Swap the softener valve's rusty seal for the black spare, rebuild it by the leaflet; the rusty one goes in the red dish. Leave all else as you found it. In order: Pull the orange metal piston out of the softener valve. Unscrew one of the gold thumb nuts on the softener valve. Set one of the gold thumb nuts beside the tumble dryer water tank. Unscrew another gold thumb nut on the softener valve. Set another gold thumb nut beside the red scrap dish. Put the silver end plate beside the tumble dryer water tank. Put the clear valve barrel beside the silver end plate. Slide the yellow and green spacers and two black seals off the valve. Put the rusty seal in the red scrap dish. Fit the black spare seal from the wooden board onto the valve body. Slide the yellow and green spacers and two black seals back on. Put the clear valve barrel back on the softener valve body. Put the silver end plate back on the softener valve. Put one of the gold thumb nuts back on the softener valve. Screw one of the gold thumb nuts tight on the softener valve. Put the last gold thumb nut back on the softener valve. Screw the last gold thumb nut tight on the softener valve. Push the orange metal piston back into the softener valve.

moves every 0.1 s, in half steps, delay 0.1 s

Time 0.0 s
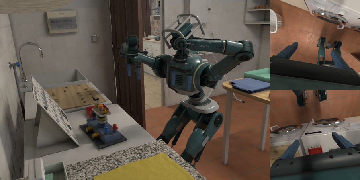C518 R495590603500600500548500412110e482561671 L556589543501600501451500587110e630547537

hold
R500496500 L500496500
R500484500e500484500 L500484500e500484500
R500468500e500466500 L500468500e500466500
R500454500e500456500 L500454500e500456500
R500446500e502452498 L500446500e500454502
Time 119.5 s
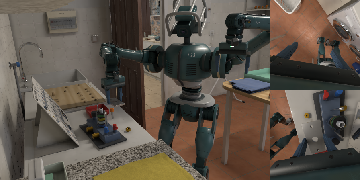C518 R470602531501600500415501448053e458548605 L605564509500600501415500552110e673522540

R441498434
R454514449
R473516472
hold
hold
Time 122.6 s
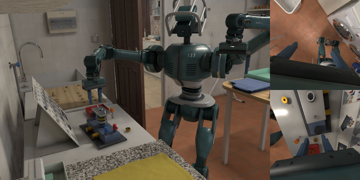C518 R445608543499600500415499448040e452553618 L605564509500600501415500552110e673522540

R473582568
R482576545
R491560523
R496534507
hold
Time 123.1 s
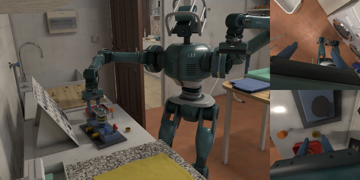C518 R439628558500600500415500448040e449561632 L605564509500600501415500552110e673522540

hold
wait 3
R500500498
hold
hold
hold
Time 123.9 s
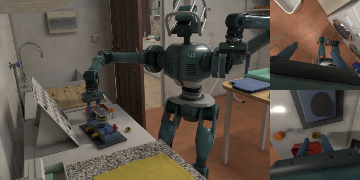C518 R439630558500600500415500448040e448562631 L605564509500600501415500552110e673522540

R500522500
R498542502e500506492
R498544502
R498530500500500500475
R500516500
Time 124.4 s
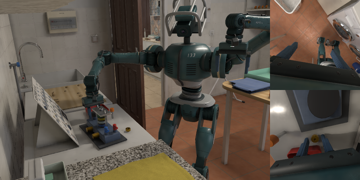C518 R438637558500600500415500448040e448563630 L605564509500600501415500552110e673522540

hold
hold
R500496500498498500500
R500474498498488500500
R503446495500472500500
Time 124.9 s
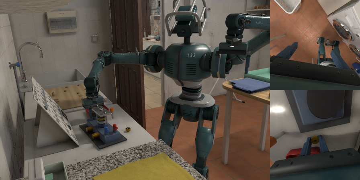C518 R438638558500600500416500446025e448564630 L605564509500600501415500552110e673522540

R507416487500440500500
R509400477500408500500
R514402464500392500500
R516412452502386500500e512466454
R519424439502386500500e517466438
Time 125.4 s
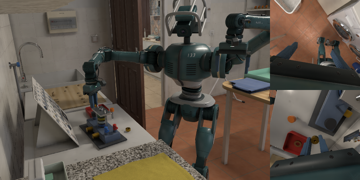C518 R441614552500600499474499404025e449557628 L605564509500600501415500552110e673522540

R524432427500386500500
R528442418500384500500
R533454415500388502500
R529474420500410502500
R524492436498436500500
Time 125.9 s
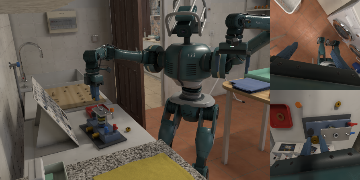C518 R447598532500600500571500429025e456551607 L605564509500600501415500552110e673522540

R512502464498466500500
R503502488500488500500
R500500500500498500500
hold
R500502500
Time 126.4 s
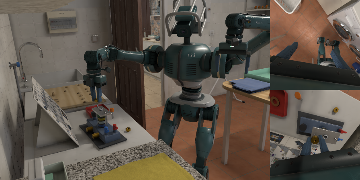C518 R450598525500600500584500446025e461551598 L605564509500600501415500552110e673522540

R500512500
R500524500
R500526502
R502522502
R502520500
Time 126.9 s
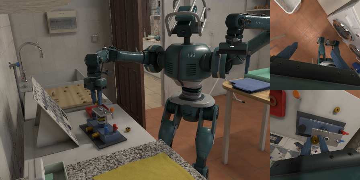C518 R450603525500600500584500446025e460553599 L605564509500600501415500552110e673522540

R502522498
R500514498
hold
hold
hold
R502506498500548500500e502492502
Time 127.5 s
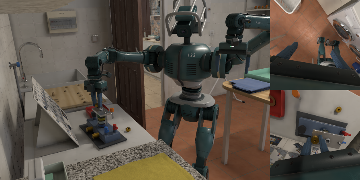C518 R450605526500600500584500446025e459554599 L605564509500600501415500552110e673522540

R500506498500596500500
R501506496498614500500
R501506496498616500500
R501506496500616500500
R500506498500616500500
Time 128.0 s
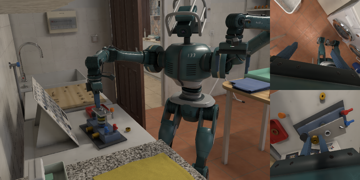C518 R450605526500600500522500403025e460553599 L605564509500600501415500552110e673522540

R500506498498616500500
R500506498498616500500e501488504
R500506498500616500500
R500506498500616500500
R500506498500616500500
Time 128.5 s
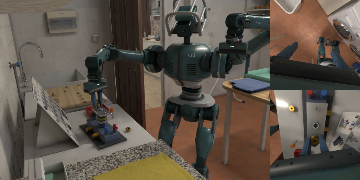C518 R451605525500600500425500434025e460551599 L606564509500600501415500552110e673522540

R500506500500616500500
R500506500500616500500
R498506500500616500500
R500506500500616500500e504488499
R500506500500616500500
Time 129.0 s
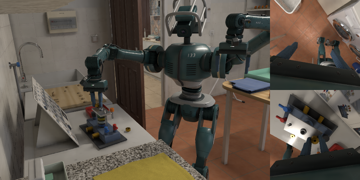C518 R450605524500600500406500535025e460549599 L606564509500600501415500552110e673522540

R500506498500616500500
R500506498500616500500
R500506498500616500500
R500506498500616500500
R500506498500616500500
